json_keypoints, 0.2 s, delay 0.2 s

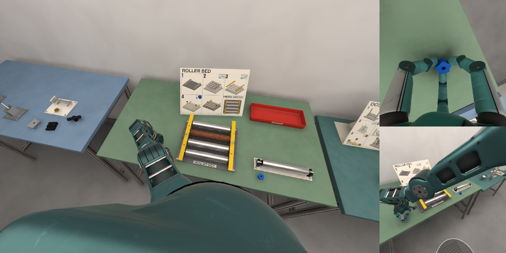R 387 365 21, -11 16 -98, -49 85 19, 27, tips 0 -21 153, 19 11 153, -19 11 152. Base. Camera 96 26 861, 52 21 -83, 37 -93 0
{"arm": {"points": [400.0, 345.7, 139.1, 398.2, 345.0, 16.9, 375.2, 384.5, 25.9], "thumb": [0.0, -21.0, 152.7], "index": [19.1, 11.0, 152.8], "middle": [-18.9, 10.9, 151.8]}, "base": [0.0, 0.0, 0.000]}

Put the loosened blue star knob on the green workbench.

{"arm": {"points": [399.5, 345.6, 137.0, 394.6, 350.5, 16.1, 378.3, 378.8, 22.5], "index": [18.7, 10.6, 152.8]}}
